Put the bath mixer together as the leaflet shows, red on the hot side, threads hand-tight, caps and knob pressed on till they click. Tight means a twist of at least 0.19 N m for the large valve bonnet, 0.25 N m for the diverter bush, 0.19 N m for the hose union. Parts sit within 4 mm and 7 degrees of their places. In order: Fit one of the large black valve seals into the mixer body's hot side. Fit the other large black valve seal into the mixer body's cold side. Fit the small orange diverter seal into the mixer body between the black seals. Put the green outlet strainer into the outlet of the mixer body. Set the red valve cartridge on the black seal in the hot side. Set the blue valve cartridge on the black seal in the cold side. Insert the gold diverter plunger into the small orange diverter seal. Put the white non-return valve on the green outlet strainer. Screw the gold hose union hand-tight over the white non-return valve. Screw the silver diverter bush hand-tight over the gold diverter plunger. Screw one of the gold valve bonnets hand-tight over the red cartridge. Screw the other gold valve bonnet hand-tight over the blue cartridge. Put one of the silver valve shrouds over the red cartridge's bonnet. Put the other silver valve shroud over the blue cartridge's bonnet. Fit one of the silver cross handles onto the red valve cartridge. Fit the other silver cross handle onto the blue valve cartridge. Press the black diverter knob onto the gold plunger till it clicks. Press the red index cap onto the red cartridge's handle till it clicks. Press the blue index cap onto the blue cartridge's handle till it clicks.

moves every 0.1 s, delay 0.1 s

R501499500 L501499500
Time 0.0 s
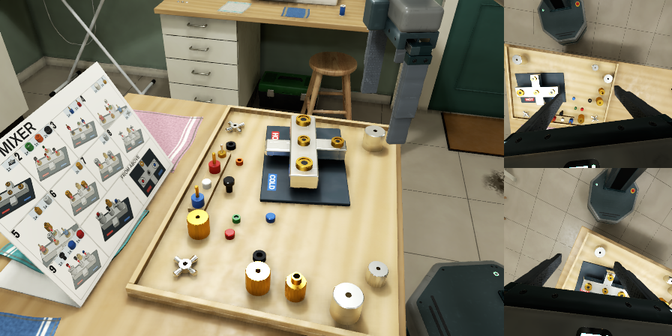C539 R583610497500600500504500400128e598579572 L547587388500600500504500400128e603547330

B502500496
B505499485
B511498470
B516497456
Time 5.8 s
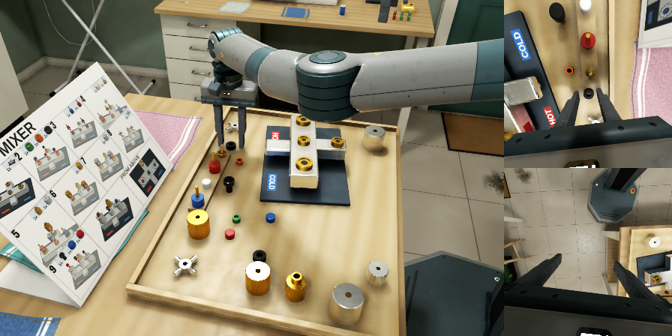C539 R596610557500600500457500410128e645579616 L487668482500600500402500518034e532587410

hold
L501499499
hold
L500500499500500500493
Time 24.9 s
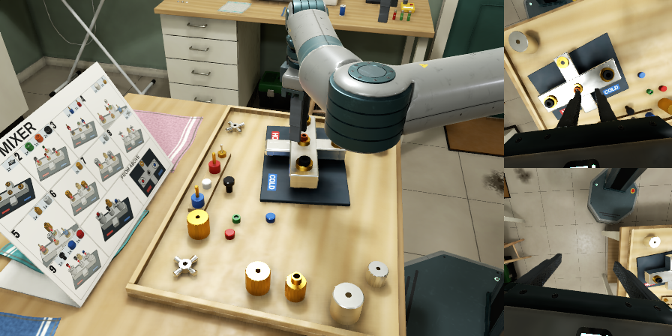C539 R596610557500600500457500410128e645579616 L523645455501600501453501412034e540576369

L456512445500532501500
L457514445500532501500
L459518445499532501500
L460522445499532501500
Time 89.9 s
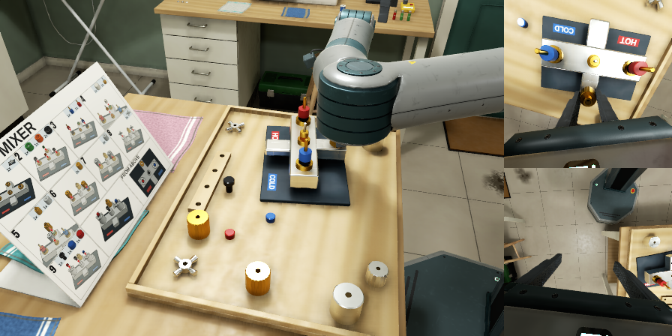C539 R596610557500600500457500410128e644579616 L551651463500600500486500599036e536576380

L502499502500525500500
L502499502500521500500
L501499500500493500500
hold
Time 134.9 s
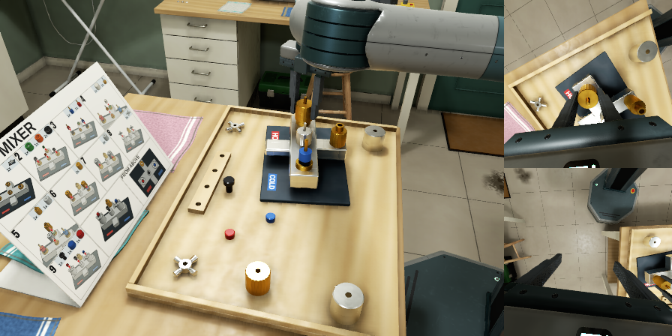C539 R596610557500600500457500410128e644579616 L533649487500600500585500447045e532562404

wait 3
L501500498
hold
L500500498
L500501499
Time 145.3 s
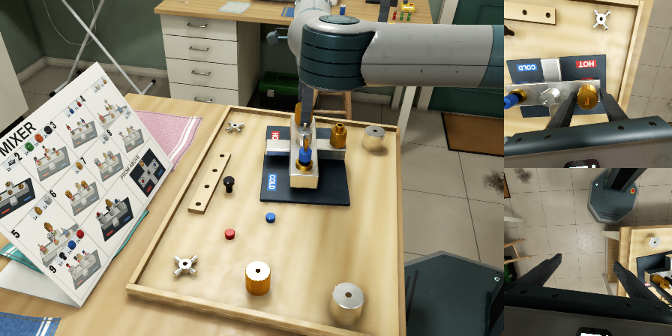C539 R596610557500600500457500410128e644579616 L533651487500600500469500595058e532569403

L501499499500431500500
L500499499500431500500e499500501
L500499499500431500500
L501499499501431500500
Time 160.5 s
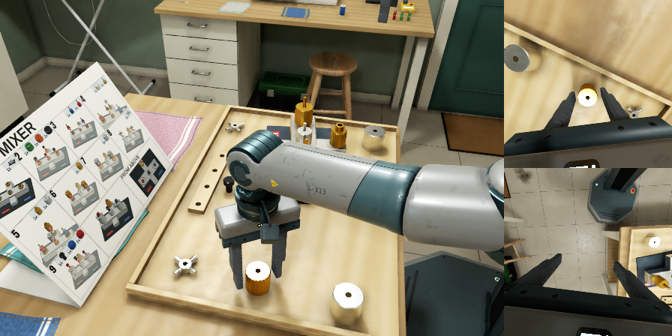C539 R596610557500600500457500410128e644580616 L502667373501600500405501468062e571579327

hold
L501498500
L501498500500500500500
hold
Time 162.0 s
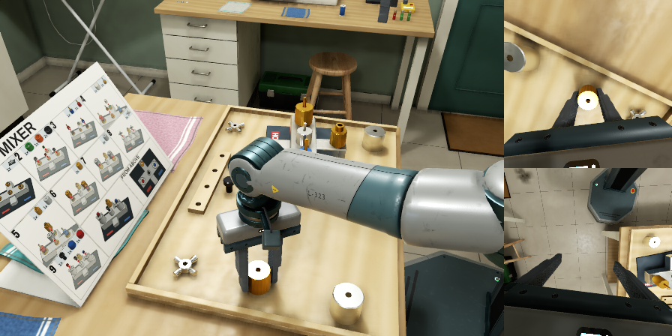C539 R596610557500600500457500410128e644580616 L502666374500600500406500465044e571579327

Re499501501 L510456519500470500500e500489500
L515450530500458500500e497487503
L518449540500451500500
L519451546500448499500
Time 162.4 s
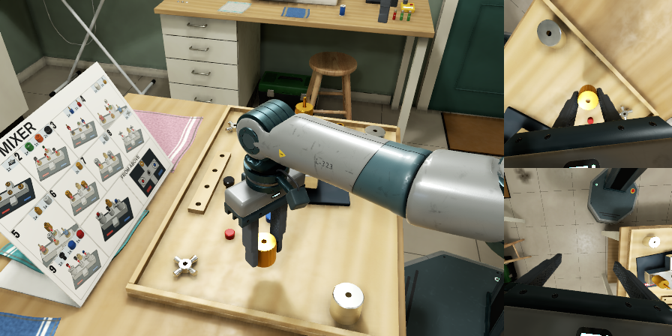C539 R596610557500600500457500410128e644580616 L507648385499600500437500422044e571575327

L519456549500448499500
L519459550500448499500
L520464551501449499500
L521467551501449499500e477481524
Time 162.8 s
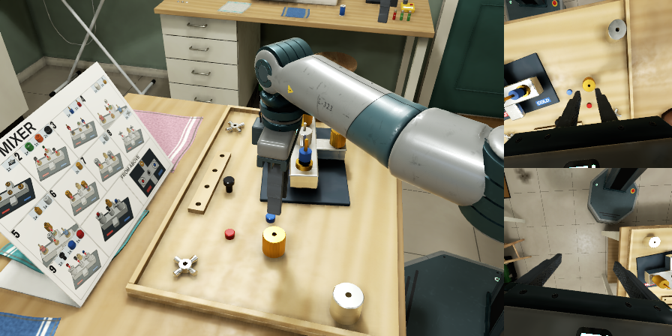C539 R596610557500600500457500410128e644580616 L513634402499600500495500400036e565571333

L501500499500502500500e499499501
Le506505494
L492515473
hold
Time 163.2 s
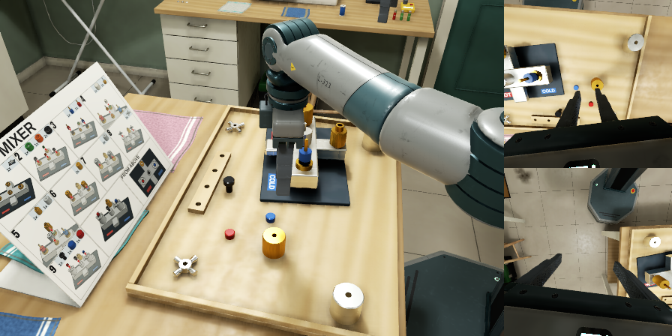C539 R596610557500600500457500410128e644580616 L513636400499600500488500401036e565570333

hold
L500510498
L498522494500500500526
L496538489
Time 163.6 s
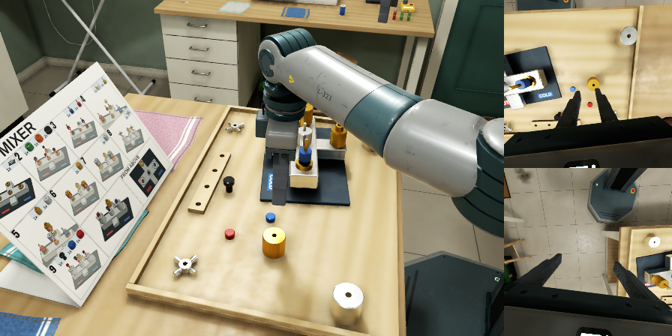C539 R596610557500600500457500410128e644580616 L512641398500600500486500401057e566572332

L495546487
L496543489
L498533493
L500518497
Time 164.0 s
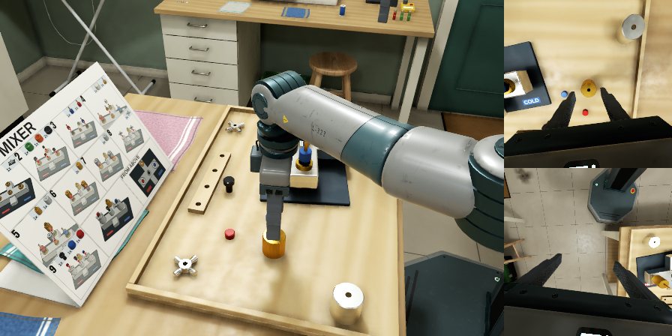C539 R596610556500600500457500410128e644580616 L510655395500600500486500401062e566576331

L501507500
hold
hold
hold
L502512500
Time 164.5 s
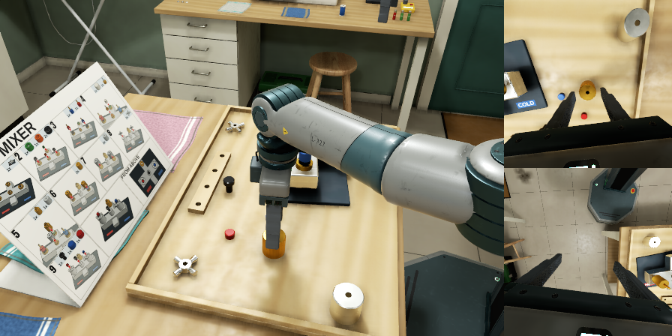C539 R596610557500600500457500410128e644580616 L510657394500600500486500401062e566576331

L502524500
L502528501
L501523502
L501514501
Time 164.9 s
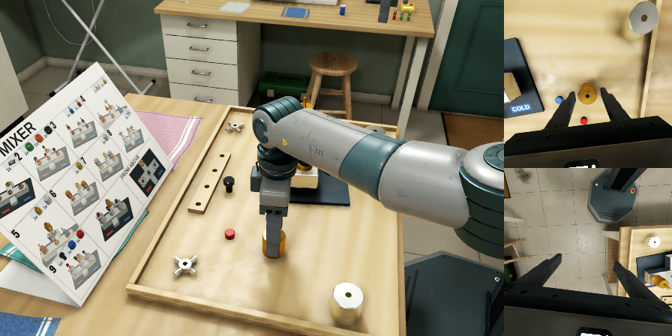C539 R596610557500600500457500410128e644580616 L510665395500600500486500401062e565578332

L501506501499500500474
L502501500
hold
hold
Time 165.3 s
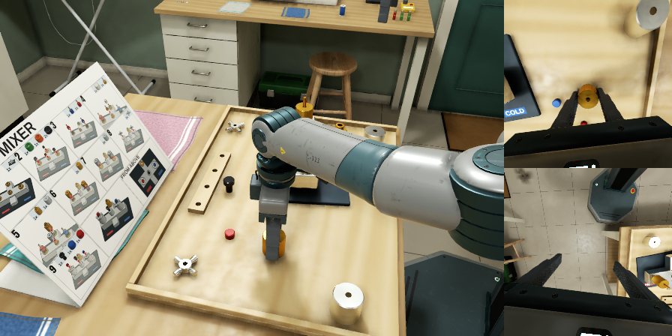C539 R596610557500600500457500410128e644580616 L510667395500600499486499401045e565579333

hold
hold
L504484503500494500500
L506467508500487500500
L510449519500476501500e497484504
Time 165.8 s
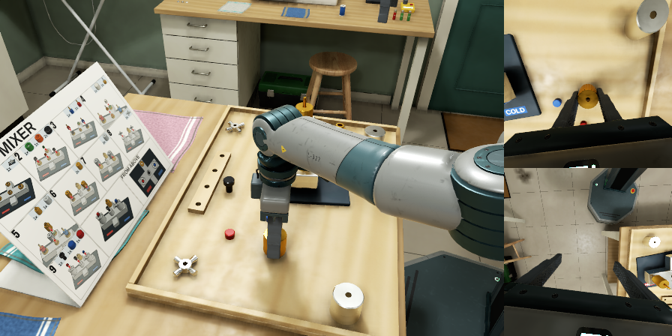C539 R596610556500600500457500410128e644580616 L511663395500600500492499400045e565578332

L515441530500467500500
L517439540500461500500
L516440547500458500500
L517445554501457500500
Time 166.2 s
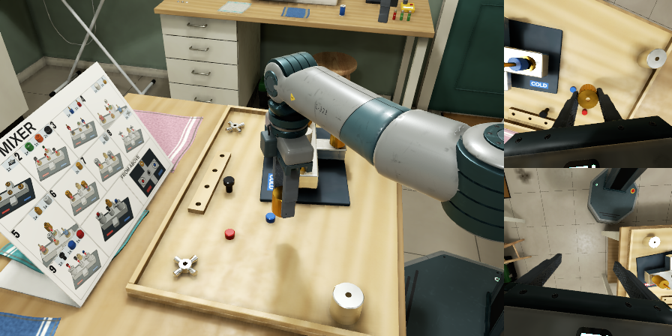C539 R596610557500600500457500410128e644580616 L516643408499600499536500407045e562572336

L520449559501457500500
L523455563501457500500e470474540
L525462563500458500500e470473544
L525477558500462499500e473478543
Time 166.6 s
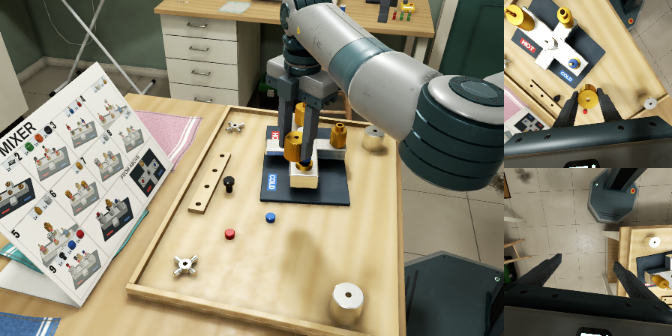C539 R596610557500600500457500410128e644580616 L523627429499600499578500437045e552563349

L523495550501467499500e477488539
L515521534501477500500e483503527
L508541518501487500500e489514514
L504547505
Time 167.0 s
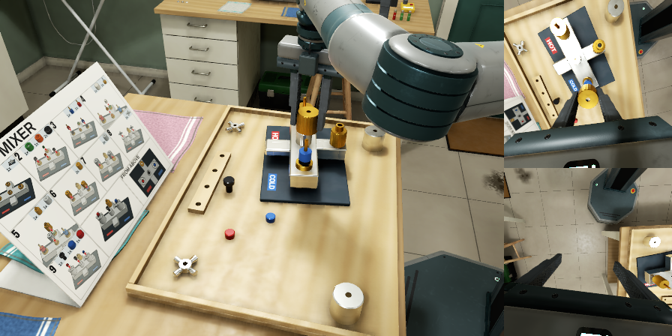C539 R596610557500600500457500410128e644580616 L529633443500600499594500465045e546562360

L503541500
L503525499
L502511500
hold
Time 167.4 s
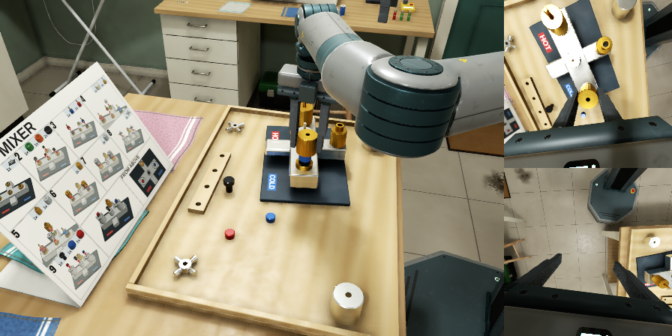C539 R596610557500600500457500410128e644580616 L530642443500600500594500466045e545567360

hold
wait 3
L502499499
L502500499
hold
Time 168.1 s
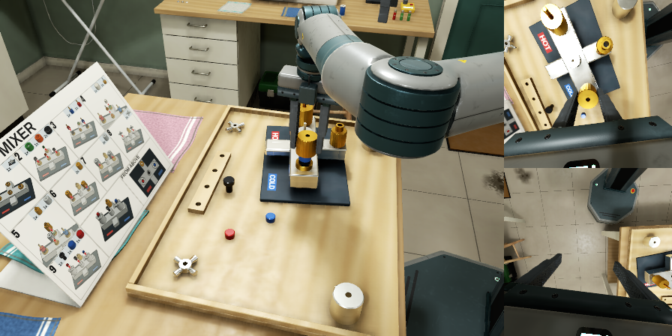C539 R596610557500600500457500410128e644580616 L530643443500600500594500466045e545567360

hold
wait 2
L500499499
L499499499
L499501499
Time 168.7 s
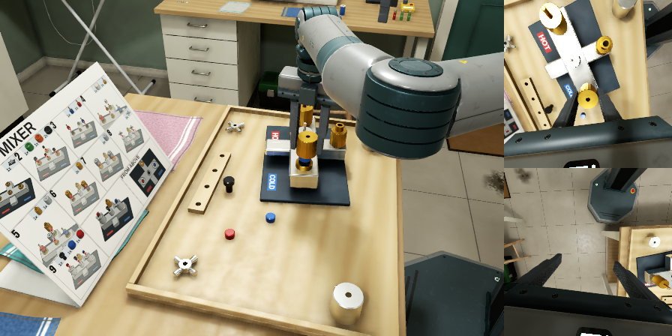C539 R596610557500600500457500410128e644580616 L530643443500600500594500466045e545567359

L500503500
L500505500
L501505500
L501505500
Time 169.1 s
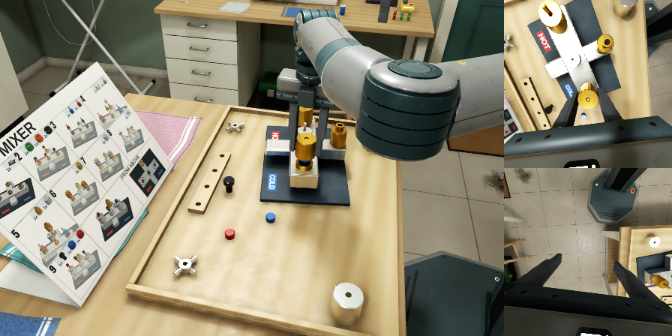C539 R596610557500600500457500410128e644580616 L529645442500600500594500466045e545568360

L501505500
L501505500
L502505500
L502504500
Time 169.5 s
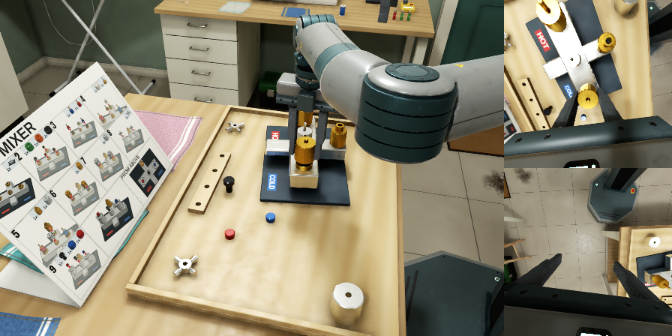C539 R596610557500600500457500410128e644580616 L529647442500600500594500466045e545569360

L502503500
L501503500
L501503500
L501503499
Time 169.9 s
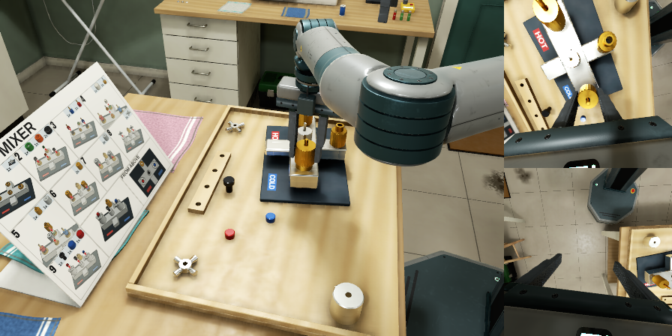C539 R596610557500600500457500410128e644580616 L529649442500600500594500466045e545570360

L501504499
L501499500
hold
hold
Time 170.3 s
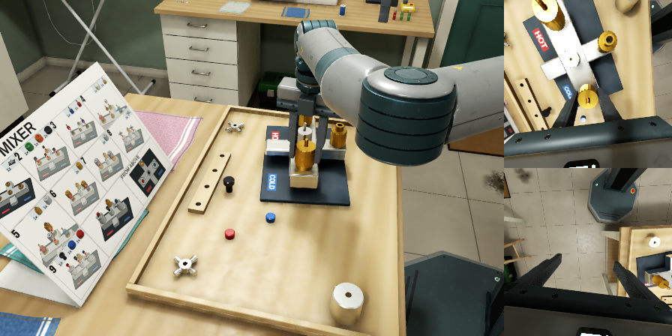C539 R596610557500600500457500410128e644580616 L529649442500600499594500466045e545570360

hold
hold
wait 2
L500499499
hold
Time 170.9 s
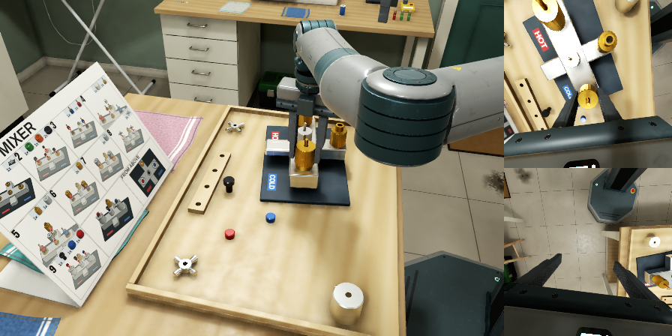C539 R596610557500600500457500410128e644580616 L529649442500600500594500466045e545570360

L500500499
L500499499
L500500499
L500501500
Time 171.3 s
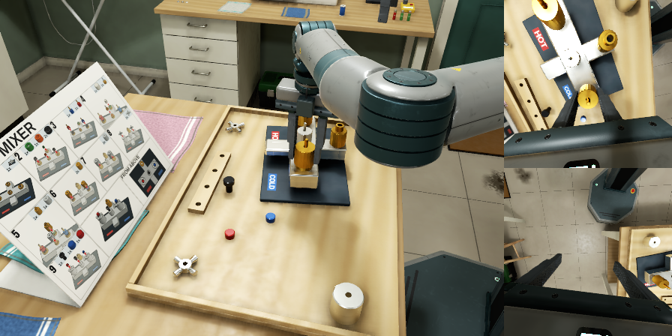C539 R596610557500600500457500410128e644580616 L529649442500600500594500465045e545570359

L500502500
L501503501
hold
hold
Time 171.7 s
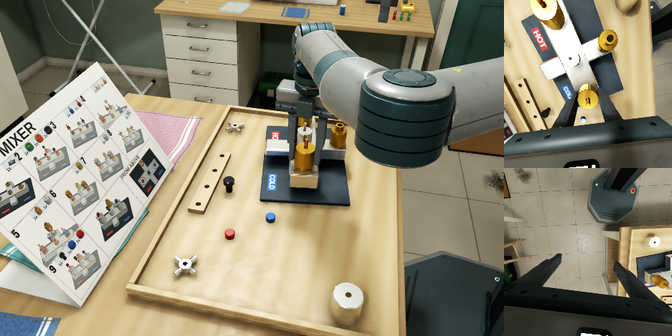C539 R596610557500600500457500410128e644580616 L529650442500600500594500466045e545571360

L500501501500523501500
L500502501500547501500
L500502501500564501500e499501502
L500502500500568500500
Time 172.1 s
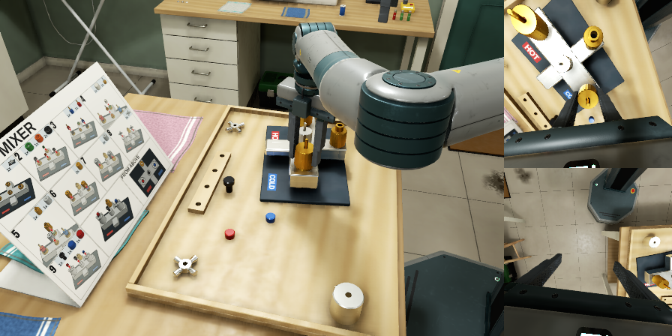C539 R596610557500600500457500410128e644580616 L529650442500600500563500422045e544571360

L500502500500569500500
L500502500500570500500e499500502
L500502500500570500500
L500502500500570500500
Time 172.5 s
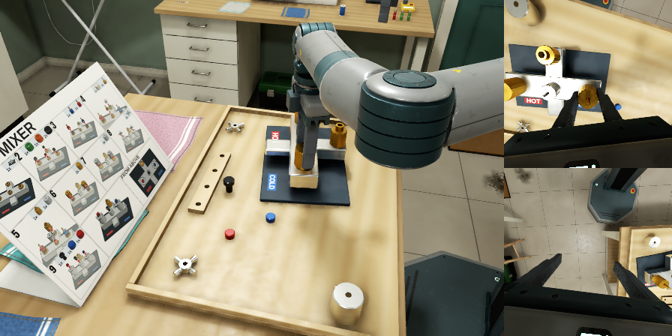C539 R596610557500600500457500410128e644580616 L529650442500600500493500400045e544571360

L500502500500570500500e499502501
L500502500500570500500
L500502499500569500500
L500502499499569500500e499501501
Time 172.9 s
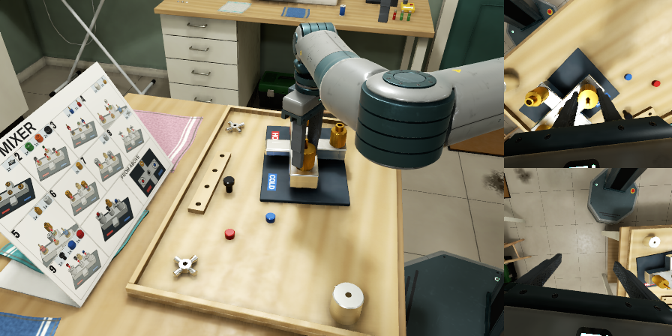C539 R596610557500600500457500410128e644580616 L529650443500600500415500447045e545571360

L500502499499570500500
L501502499499570500500e499498502
L501502499499570500500
L501502499499569500500
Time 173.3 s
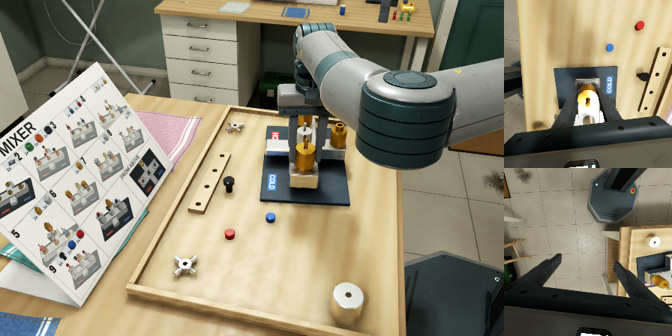C539 R596610557500600500457500410128e644580616 L529650443500600500404500529045e545571359

L501502499499570500500e498499504
L501502499499570500500
L500502499499570500500
L500501499499569500500
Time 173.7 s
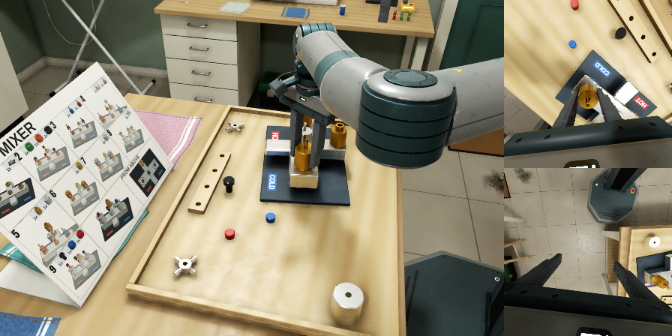C539 R596610557500600500457500410128e644580616 L529650443500600500449500586045e545571359

L500501500499569501500e498499504
L500501500499570501500
L499501500499570501500
L500501500499570501500
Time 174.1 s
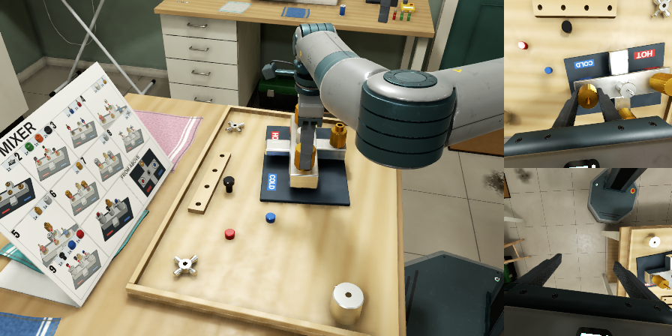C539 R596610557500600500457500410128e644580616 L529650442500600500531500595045e545571359

L500501501499567501500e498499503
L500501501499532501500
L500501501500486501514
L500501501500451501512
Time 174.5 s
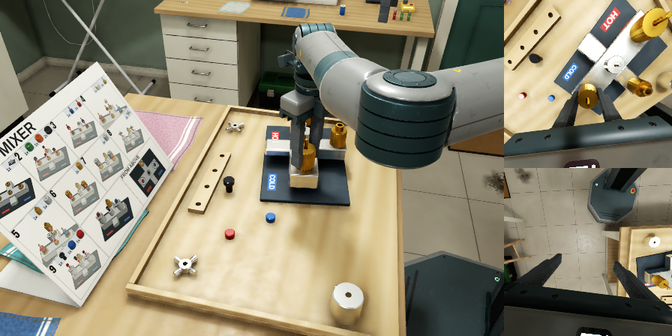C539 R596610557500600500457500410128e644580616 L529650442500600500568500573050e545571360

L500501501499435501500e498500503
L501500501499432500500
L502499500500431500500
L502498500500431501500e499499501
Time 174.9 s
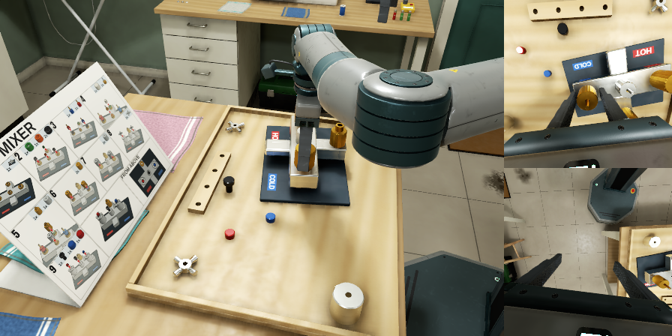C539 R596610557500600500457500410128e644580616 L529651443500600500494500600057e544571360

L502499499500431501500
L501499499500431501500
L501500499500431500500e499499502
L501500499500431500500
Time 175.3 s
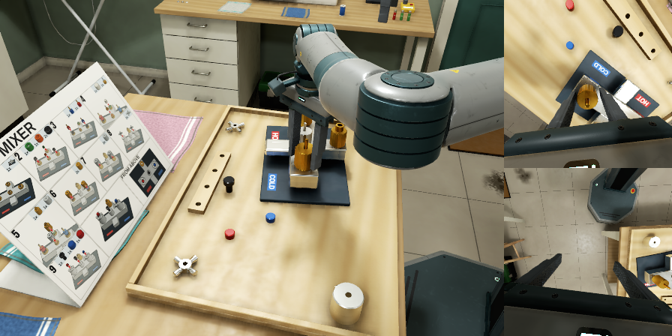C539 R596610557500600500457500410128e644580616 L529651443500600500415500553057e544571360

L501499500500431500500
L502499500500431500500
L501499500500431500500e499501501
L501500500500431500500
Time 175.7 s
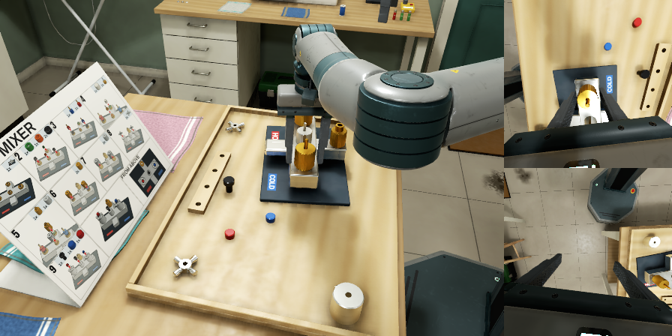C539 R596610557500600500457500410128e644580616 L529651443500600500402500482057e544571360

L500499500500431501500
L501499500500431501500e499498502
L501499500500431501500
L501499500501431500500
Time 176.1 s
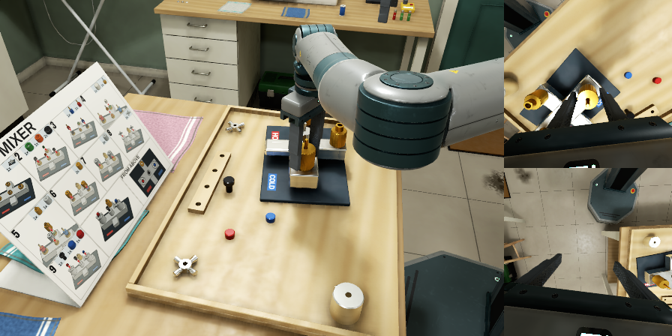C539 R596610557500600500457500410128e644580616 L529651442499600499449499414057e544571360

L502499500501431500500
L502499500501431500500e499499503
L502499500500431500500
L501499500500431500500
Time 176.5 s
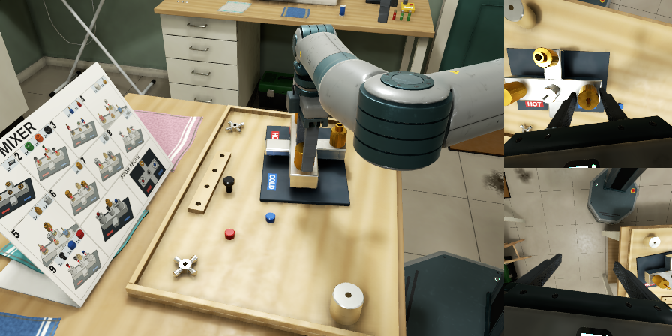C539 R596610557500600500457500410128e644580616 L529651442500600500530500405057e544571360

L501499500500431500500
L501499500500431501500e499499501
L501499500500460501500
L501499500500506500500
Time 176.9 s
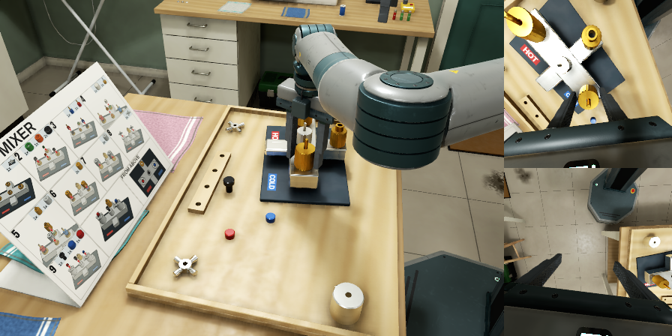C539 R596610557500600500457500410128e644580616 L529651442500600499588500452057e544571360

L501499500500545500479
L501500500500563500500e499501502
L501500500500568500500
L500500500500569500500
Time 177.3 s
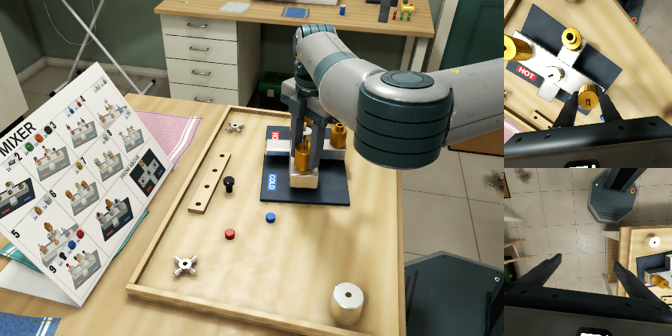C539 R596610557500600500457500410128e644580616 L529651442500600499543500410045e544571360

L500500500500569500500e499499503
L501500501500569500500
L501499501500569499500
L501499501500570499500
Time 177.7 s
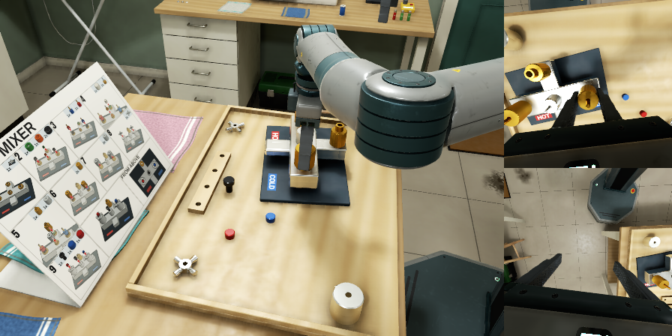C539 R596610557500600500457500410128e644580616 L529651442499600500461500408045e545571360

L501499501499570499500e498499503
L501500501499569500500
L501500501499569500500
L501500501499569500500
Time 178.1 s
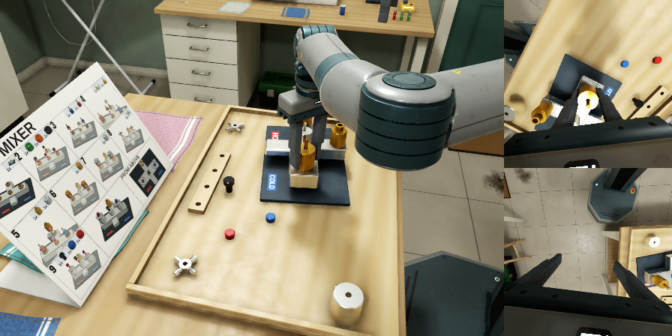C539 R596610557500600500457500410128e644580615 L529651442499600500405500469045e545571359

L501500501499569500500e498499504
L501500501499569500500
L501500501499569500500
L501500501499569500500e497498506
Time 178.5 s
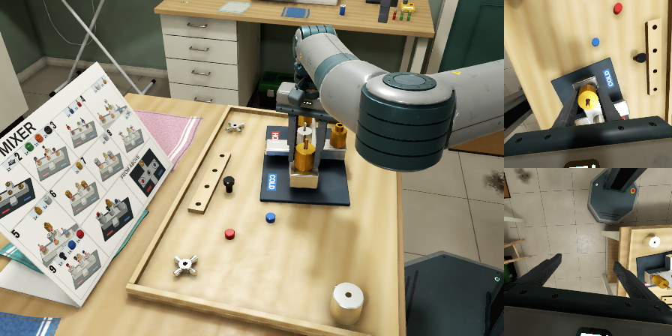C539 R596610557500600500457500410128e644580616 L529651442500600501414500551045e545571359

L501500501499569501500
L501500501499570501500
L501499501499570501500
L501499501499569501500e498500503
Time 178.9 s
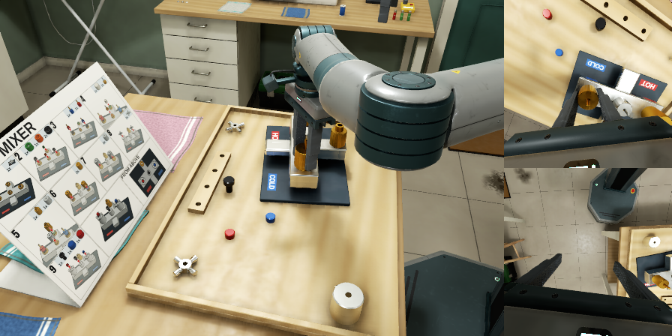C539 R596610557500600500457500410128e644580616 L529651442500600500481500598045e545571359

L501499501499569501500
L501499501499569501500
L501499501500569501500e499499502
L501499501500558501500
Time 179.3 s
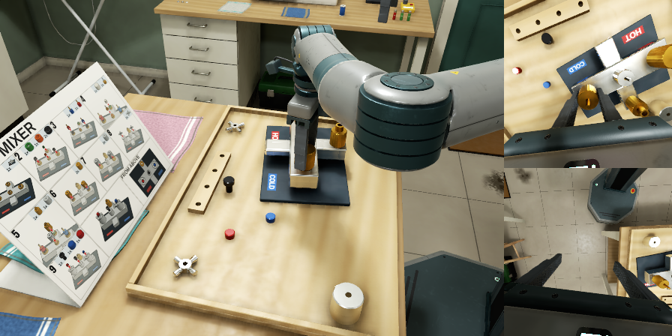C539 R596610557500600500457500410128e644580616 L529651442501600500561500579045e544571360

L501499501500536501500
L501499501500516501500
hold
hold
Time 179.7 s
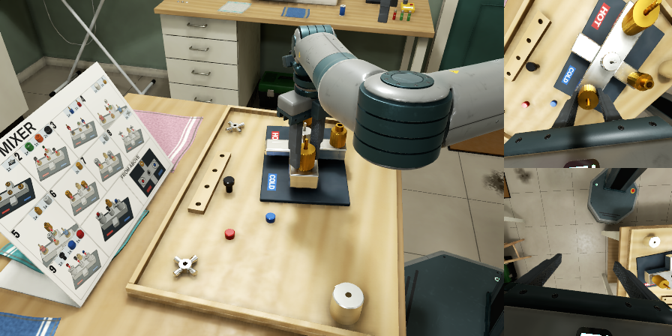C539 R596610557500600500457500410128e644580616 L529651442501600500583500556045e544571360

hold
L501499501500476501514
L501499501500453501512e499498501
L501499500500436501500
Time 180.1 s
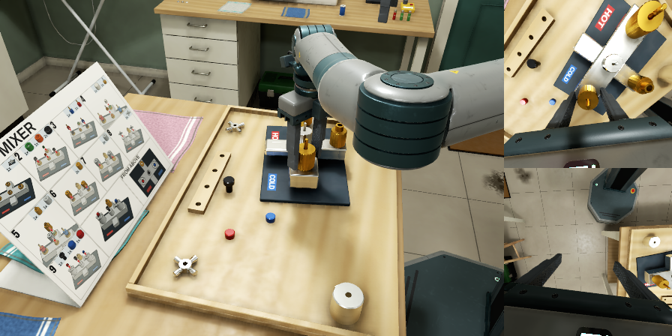C539 R596610557500600500457500410128e644580616 L529651443500600500560500580057e544571360

L501499500500432501500
L501500499500431501500
L501500499500431500500e499500502
L501499499500431500500
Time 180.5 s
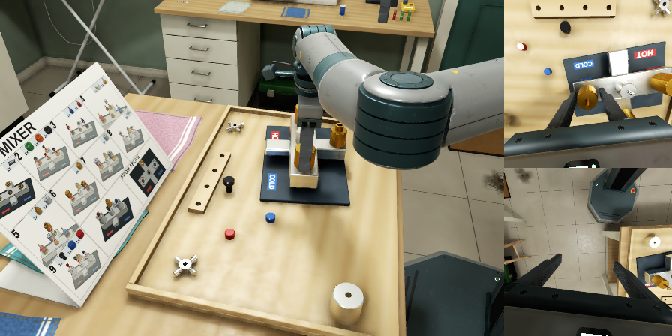C539 R596610557500600500457500410128e644580616 L529651443500600500490500599057e544571360

L501499500500431500500
L501499500500431501500
L501499500500431501500e499498502
L501499500500431500500
